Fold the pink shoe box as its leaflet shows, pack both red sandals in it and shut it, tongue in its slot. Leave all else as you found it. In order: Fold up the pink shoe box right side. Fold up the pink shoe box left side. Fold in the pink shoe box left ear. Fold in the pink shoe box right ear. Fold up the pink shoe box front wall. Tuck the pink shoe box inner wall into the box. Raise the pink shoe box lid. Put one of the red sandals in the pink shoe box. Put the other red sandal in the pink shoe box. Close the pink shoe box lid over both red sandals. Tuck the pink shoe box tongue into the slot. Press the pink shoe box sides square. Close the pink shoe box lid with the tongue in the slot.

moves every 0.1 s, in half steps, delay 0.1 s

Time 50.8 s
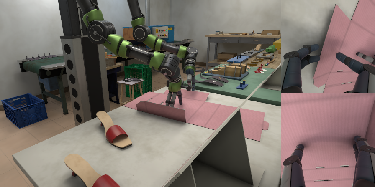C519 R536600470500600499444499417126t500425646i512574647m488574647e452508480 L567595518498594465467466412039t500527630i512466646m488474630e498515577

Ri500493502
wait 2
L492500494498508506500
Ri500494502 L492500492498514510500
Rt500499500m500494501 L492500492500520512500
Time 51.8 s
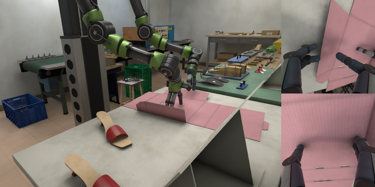C519 R536600470500600499444500417126t500425645i512574647m488573646e452508480 L566595518487593466458464417040t500527630i512464646m488475629e506512574

L492500494498522512500
Rt500498500m500496502 L492500494500516510500
hold
L494500494500502502500
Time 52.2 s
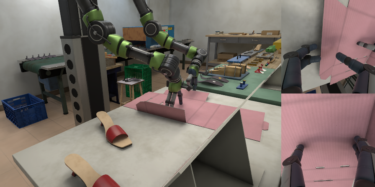C519 R536600470500600500444500417126t500425646i512574646m488573646e452508480 L566595518476592468451460423039t500527630i512464646m488476629e516508571

Rt500498499m500496502
hold
hold
Li500513500
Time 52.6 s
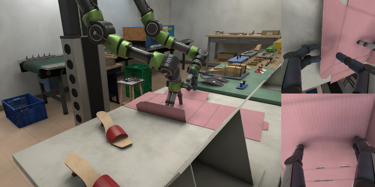C519 R536600470500600500444500417126t500426646i512574647m488573647e452508480 L566595518475592468450460423039t500527630i512464646m488477628e517508571

hold
Rm500496502
Rt500497498
Rm500497502
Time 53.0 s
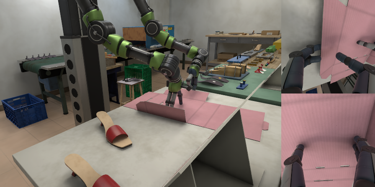C519 R536600470500600500444500417126t500425646i512574647m488574647e452508480 L566595518475592468450460423033t500527630i512476646m488477628e517508571

hold
Ri500495502m500496501
Rm500496501
hold
hold
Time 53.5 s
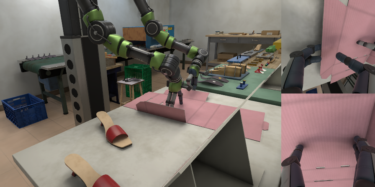C519 R536600470500600499444499417126t500424645i512574647m488574647e452508480 L566595518475591468450460423032t500527630i512477646m488478628e517508571

Rt500499500 Lm500489498
Lm500481505
Lm500480505
Li500503500m500494505
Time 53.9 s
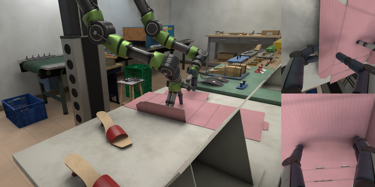C519 R536600469500600499444499417126t500424645i512573647m488574647e452508480 L565595517475591468450460423041t500527630i512475647m488462632e517508571

Li500505500m500501505
Ri500496502 Li500506499m500503505
Rt500500501 Li500507499m500500505
Rm500497501 L498498500i500507498m500498504
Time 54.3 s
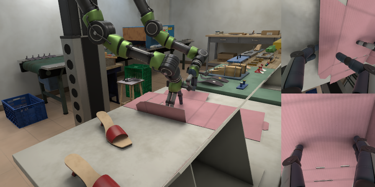C519 R536600470500600499444499417126t500424645i512573647m488574647e452508480 L565595517475591468451459423040t500527630i512477647m488462637e517508571

Rt500501500i500496501 Li500507498
Ri500497501 Li500505497
Li500502498
Ri500497501 Li500499499
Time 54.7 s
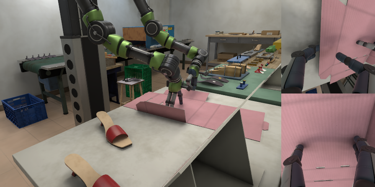C519 R536600470500600499444499417126t500424645i512574647m488574647e452508480 L565595517475591468451459423039t500527630i512480645m488460640e516508571

Li500496500
Li500494502
Li500494502
Rt500501501 Li500496503
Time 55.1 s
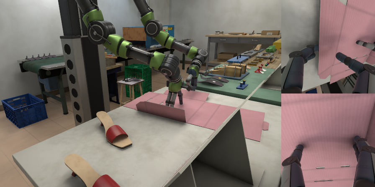C519 R536600470500600499444499417126t500424645i512574647m488574647e452508480 L565595517475591468451459423042t500527630i512475647m488460640e516508571

Li500501502
Rm500496501 Li500506500
Li500512497
L496494498500500496500i500514495
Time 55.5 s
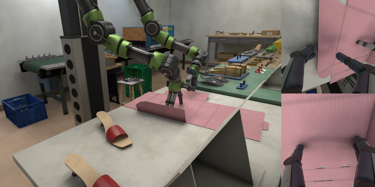C519 R536600470500600500444500417126t500424646i512574647m488574646e452508480 L565595517475591468451459423042t500527630i512475648m488460640e516508571

Rt500502500 L494486494502502492500i500512495
L490480488502502490500i500509495
L488478486i500504496
Rm500496502 L486476484i500499499
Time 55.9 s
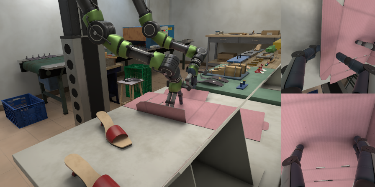C519 R537600470500600499444500417126t500425645i512574646m488574646e452508480 L564593516478593469448462423038t500527630i512483644m488460640e513509571

Rt500501501 L484474480i500493502
L484474480i500490504
L484472480i500492504
Rt500502501 L484472480i500497504
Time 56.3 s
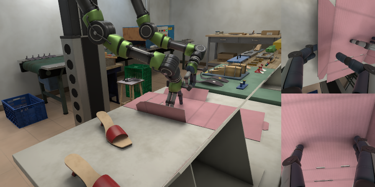C519 R537600470500600499444500417126t500425645i512574646m488574646e452508480 L562589513479593469448463423045t500527630i512469648m488460640e507512572

R494508502 L482474478i500507502
Rm500495502 L480478476498500502500i500512500
L478482472
L478486470496500502500
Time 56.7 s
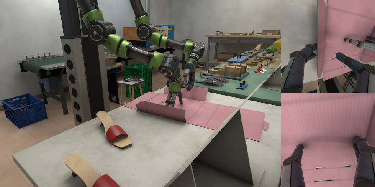C519 R537600470500600500444500417126t500425645i512574647m488574646e452508480 L559585509479593469448462423043t500527630i512472650m488460640e504512571

L478488468496500502500
Rt500502501 L478492468
L476494468496500502500i500504499
L478498468
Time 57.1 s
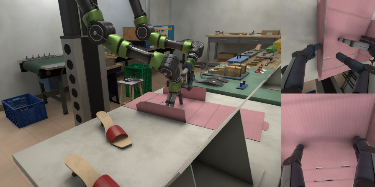C519 R536600470500600499444500417126t500425645i512574647m488574647e452508480 L556583504478592467449460424042t500527630i512474650m488460640e503513571

L480502468496500502500i500505499
L480508468i500506499
L480512472i500507500
L482512476498500502500
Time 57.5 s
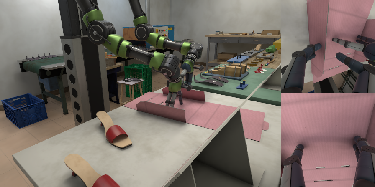C519 R536600470500600500444500417126t500425645i512574647m488574647e452508480 L552584498477591466449459424042t500527630i512475650m488460640e502513569

L484510482i500507500
L488510484498500502500
L488512486i500506500
L492510490498500500500i500505500
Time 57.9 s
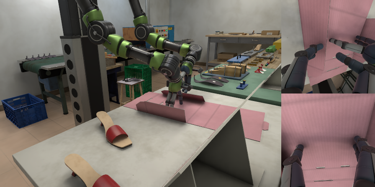C519 R536600470500600499444500417126t500425645i512574647m488574647e452508480 L550586495476591465450458425040t500527630i512479651m488460640e502513568

hold
Rt500502501 L494508494i500506499
hold
hold
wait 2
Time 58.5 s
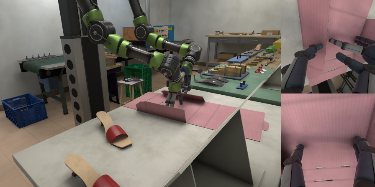C519 R536600470500600500444500417126t500425646i512574646m488574646e452508480 L550586495477591465450458424040t500527630i512479650m488460640e502513568

Rm500494502
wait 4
Rt500502500
hold
Ri500496502
hold
hold
Rt500501501m500494503
hold
hold
hold
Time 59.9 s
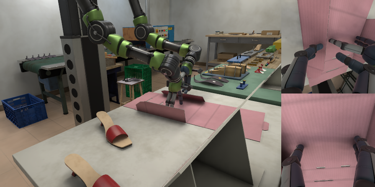C519 R536600470500600499444499417126t500425645i512574647m488574647e452508480 L550586495477591465450458424040t500527630i512479650m488460640e502513568

Rm500494502
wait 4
Ri500495501
hold
Rm500494501
Rt500501501i500496501
hold
hold
Rm500495502
hold
Rt500501500i500497502
Rm500496502
hold
hold
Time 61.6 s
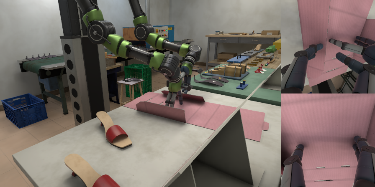C519 R537600470500600499444500417126t500425646i512574647m488574647e452508480 L550586495477591465450458424040t500527630i512479650m488460640e502513568

hold
Ri500497501
hold
hold
Rm500496502
hold
hold
Rt500500499
Rt500499500
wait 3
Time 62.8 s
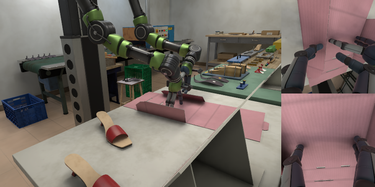C519 R536600470500600499444499417126t500425646i512574647m488574647e452508480 L550586495477591465450458424040t500527630i512479650m488460640e502513568

hold
Rm500497501
hold
hold
Rt500500499i500498501
hold
Rm500497501
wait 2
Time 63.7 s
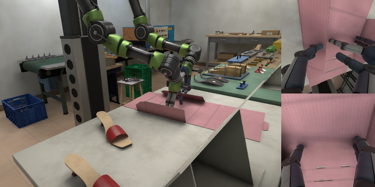C519 R537600470500600499444499417126t500425645i512574647m488574647e452508480 L550586495477591465450458424040t500527630i512479650m488460640e502513568

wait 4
Rt500500501
Ri500497501
Rm500497501 L496502498
L502492508
L510482520500502500500
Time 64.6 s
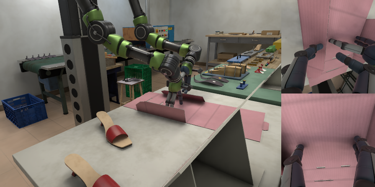C519 R536600470500600499444500417126t500425646i512574647m488574647e452508480 L550586495477591465450458425040t500527630i512479651m488460640e502513568

R494508502500500500500 L520478534502502500500
L528480546504500498500
Ri500498500 L532490554504500498500
L532500556504500498500
